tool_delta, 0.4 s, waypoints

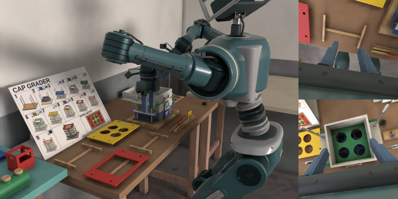R 46 376 1408, -50 82 28, 49 0 87, 92. L -6 431 1162, 0 100 0, 50 0 87, 45. Base. Camera 584, 0 32 95, 100 0 0

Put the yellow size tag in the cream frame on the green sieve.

R563561507499498501500 L482594526500500499500 B500500500
